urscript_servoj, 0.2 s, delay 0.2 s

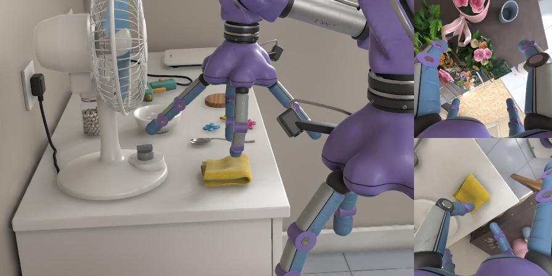R joints 45 6 65 53 -131 -35, 736 -313 915, 10 1 -99, 17 99 3, 57, tips 0 -39 179, 146 0 158, 0 38 179, -146 0 158. L joints 54 0 61 117 152 -154, 736 258 990, 0 0 -100, 0 -100 0, 195, tips 0 110 179, 110 0 179, 0 -110 179, -110 0 179. Camera 1038 788 1376, -21 -91 -37, -97 24 -4
servoj([0.7792, 0.1039, 1.1379, 0.9332, -2.2912, -0.6067]) # right
rq_move(180) # right
set_thumb([0.000, -0.039, 0.179]) # right
set_index([0.146, 0.000, 0.158]) # right
set_middle([0.000, 0.038, 0.179]) # right
set_ring([-0.146, 0.000, 0.158]) # right
servoj([0.9385, 0.0005, 1.0572, 2.0337, 2.6542, -2.6800]) # left
rq_move(0) # left
set_thumb([0.000, 0.110, 0.179]) # left
set_index([0.110, 0.000, 0.179]) # left
set_middle([0.000, -0.110, 0.179]) # left
set_ring([-0.110, 0.000, 0.179]) # left

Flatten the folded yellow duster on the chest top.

servoj([0.6444, 0.2354, 1.4275, 1.3193, -2.6221, -0.3483]) # right
rq_move(177) # right
set_thumb([0.000, -0.040, 0.179]) # right
set_index([0.147, 0.000, 0.157]) # right
set_middle([0.000, 0.040, 0.179]) # right
set_ring([-0.146, 0.000, 0.157]) # right
servoj([0.9386, 0.0000, 1.0570, 2.0327, 2.6537, -2.6797]) # left
